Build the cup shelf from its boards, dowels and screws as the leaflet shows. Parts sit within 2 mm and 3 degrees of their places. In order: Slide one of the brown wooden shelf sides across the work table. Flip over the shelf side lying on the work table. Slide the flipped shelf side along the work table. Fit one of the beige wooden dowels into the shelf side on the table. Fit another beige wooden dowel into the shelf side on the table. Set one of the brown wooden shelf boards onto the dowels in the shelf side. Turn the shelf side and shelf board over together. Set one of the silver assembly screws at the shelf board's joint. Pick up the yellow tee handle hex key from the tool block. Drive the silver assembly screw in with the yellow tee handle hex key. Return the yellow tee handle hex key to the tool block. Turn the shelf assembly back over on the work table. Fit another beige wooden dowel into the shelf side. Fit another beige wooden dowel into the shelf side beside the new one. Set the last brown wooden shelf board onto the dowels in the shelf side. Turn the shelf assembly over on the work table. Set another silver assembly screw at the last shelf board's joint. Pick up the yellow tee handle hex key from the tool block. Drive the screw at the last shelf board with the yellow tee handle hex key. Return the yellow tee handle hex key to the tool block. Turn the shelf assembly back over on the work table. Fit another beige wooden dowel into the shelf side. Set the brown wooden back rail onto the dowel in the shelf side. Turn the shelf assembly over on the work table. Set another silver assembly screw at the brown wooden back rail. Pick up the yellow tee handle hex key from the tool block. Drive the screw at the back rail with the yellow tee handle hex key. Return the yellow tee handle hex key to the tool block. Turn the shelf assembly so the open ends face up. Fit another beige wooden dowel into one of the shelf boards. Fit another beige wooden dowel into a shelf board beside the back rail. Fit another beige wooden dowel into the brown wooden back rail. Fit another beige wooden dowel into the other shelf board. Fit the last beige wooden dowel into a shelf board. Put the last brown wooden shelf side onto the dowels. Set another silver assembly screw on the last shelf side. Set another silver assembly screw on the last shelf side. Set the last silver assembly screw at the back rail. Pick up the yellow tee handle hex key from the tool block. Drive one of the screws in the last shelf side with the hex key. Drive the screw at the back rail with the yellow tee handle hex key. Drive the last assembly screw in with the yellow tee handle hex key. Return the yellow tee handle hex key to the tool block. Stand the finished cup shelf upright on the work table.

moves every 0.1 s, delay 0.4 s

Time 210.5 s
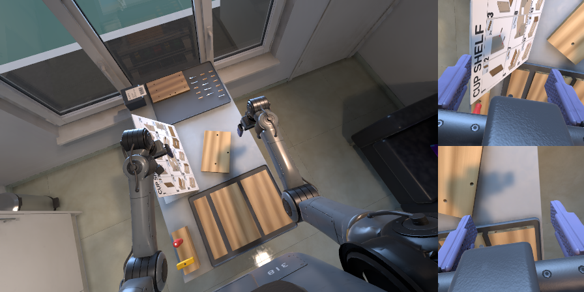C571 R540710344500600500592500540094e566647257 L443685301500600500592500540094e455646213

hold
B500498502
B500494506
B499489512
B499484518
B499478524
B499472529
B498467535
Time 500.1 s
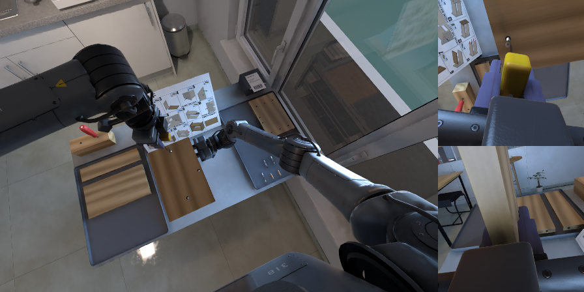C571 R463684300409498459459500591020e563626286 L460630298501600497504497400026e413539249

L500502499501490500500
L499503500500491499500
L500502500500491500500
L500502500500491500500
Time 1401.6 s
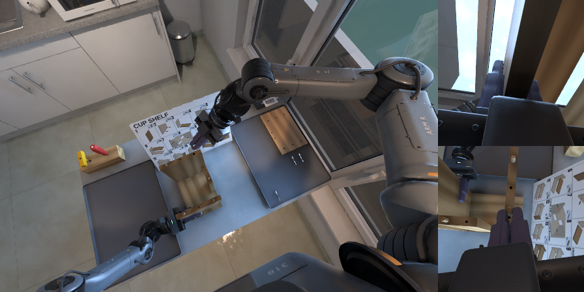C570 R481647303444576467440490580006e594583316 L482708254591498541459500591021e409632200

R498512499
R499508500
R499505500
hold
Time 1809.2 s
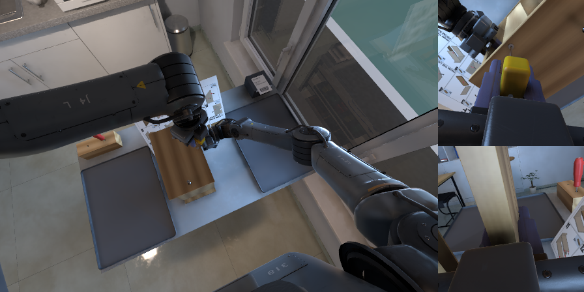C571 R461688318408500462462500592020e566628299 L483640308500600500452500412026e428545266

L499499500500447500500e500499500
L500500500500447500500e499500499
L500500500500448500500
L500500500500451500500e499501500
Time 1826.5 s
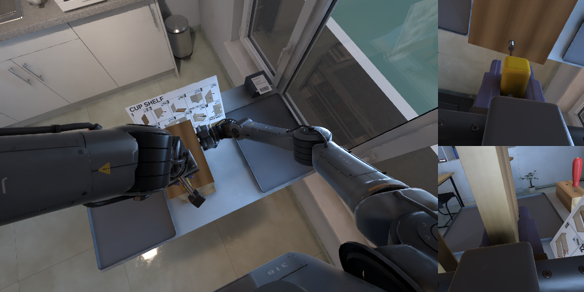C571 R462688319407499463463500593020e567628299 L477635278500600500588500547026e437507246

L500496500
L500494501500496500500
L500496500500477500500
L501499500500457500500e493504502
L500501500500449500500
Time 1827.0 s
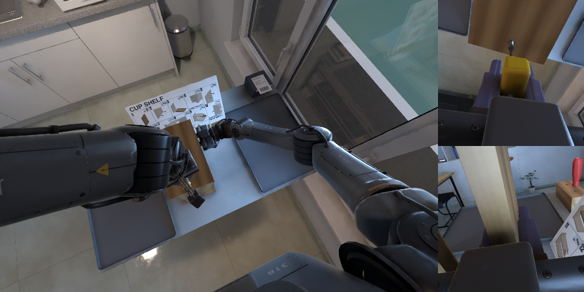C571 R462688319407499463463500593020e567628299 L477634277500600500588500548026e437507246

L500500500500448500500
L500500499500447500500
L501500499500447500500e492507504
L501500500500447501500
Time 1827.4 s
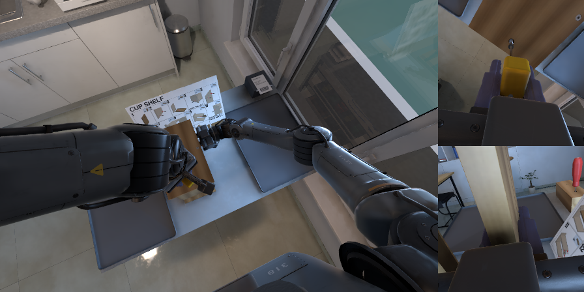C571 R462688319407499463463500593020e567628299 L477633277500600500558500581026e435508245

L501500500500447501500
L500500500500447500500e491508502
L500500500501447500500
L501500500500447500500
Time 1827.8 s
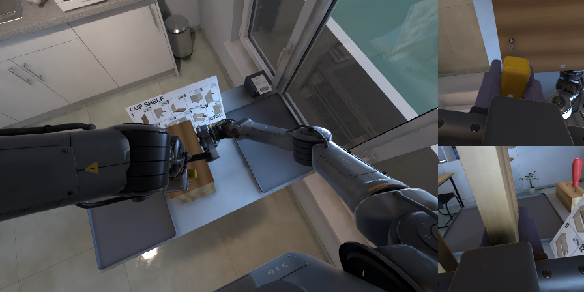C571 R462688319407499463463500593020e567629299 L477633277500600500481500598026e430511247

L501500500500448500500e493508504
L500500500500448500500
L500500500500447500500
L500500500500447501500e495508503
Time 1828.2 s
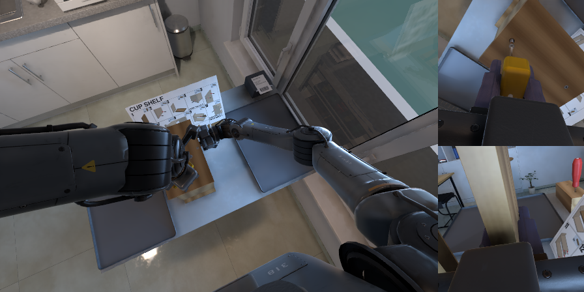C571 R462688319407499463463500593020e567628299 L477633277500600500415500553026e426515249

L500500501500447501500
L500500501500447500500e494508503
L500500500500447500500
L500501500500447500500e494509503
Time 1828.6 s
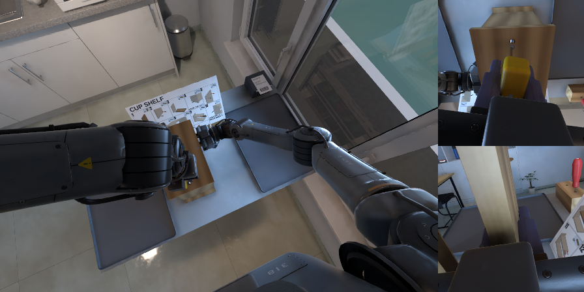C571 R462688319407499463463500593020e567629299 L477633277500600500403500475026e422520250

L500501500500447500500
L499500500500447500500e495508502
L500500500500447500500
L500500500500447500500
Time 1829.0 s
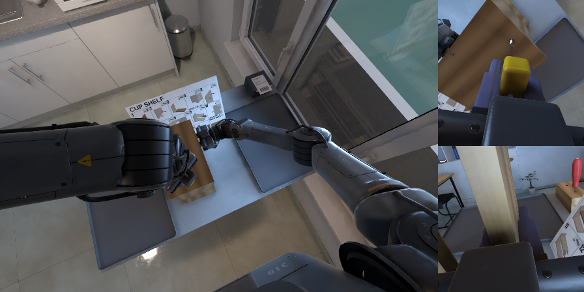C571 R462688319407499463463500593020e567629299 L477633278500600499452499412026e420523252

L499500500500447500500e495509502
L499500501500447500500
L499500501500451500500e497507502
L500500500500470500500
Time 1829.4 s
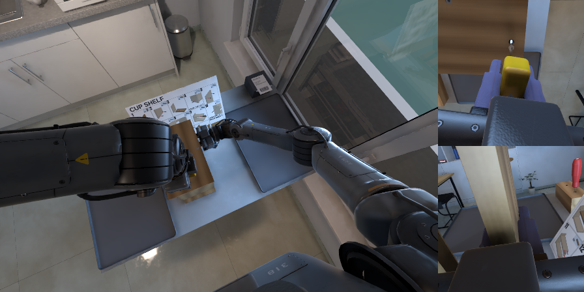C571 R462688319407499463463500593020e567629299 L477633278500600500532500405026e417527253

L500500500500490500500
hold
L500500499500500500500
hold
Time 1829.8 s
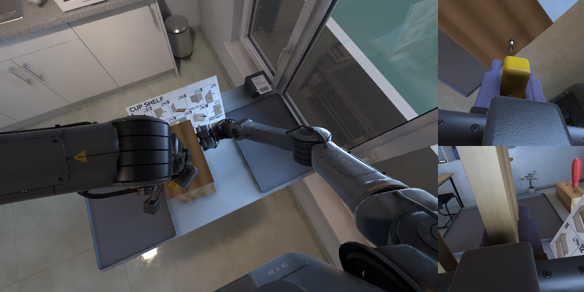C571 R462688319407499463463500593020e567629299 L477633278500600500588500452026e415531254

L500500500
hold
hold
hold
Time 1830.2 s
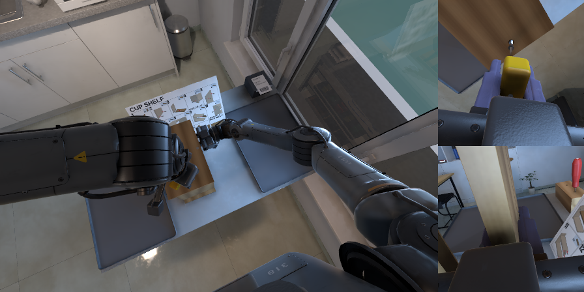C571 R462688319407499463463500593020e567629299 L477634278500600500589500455026e414532254

hold
hold
hold
hold
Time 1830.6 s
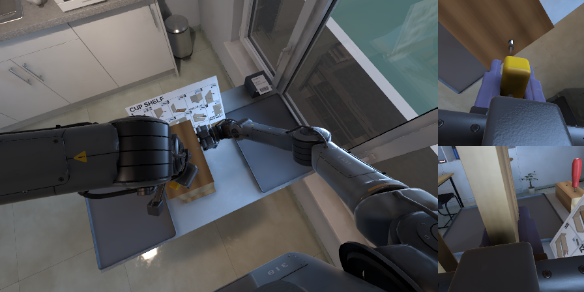C571 R462688319407499463463500593020e567629299 L477634278500600500589500455026e414532254

hold
hold
hold
hold
hold
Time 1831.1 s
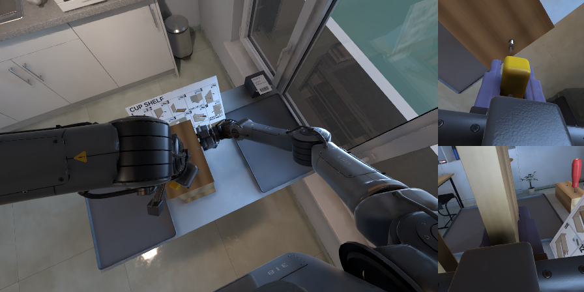C571 R462688319407499463463500593020e567629299 L477634278500600500589500455026e414532254

hold
hold
hold
L500500499
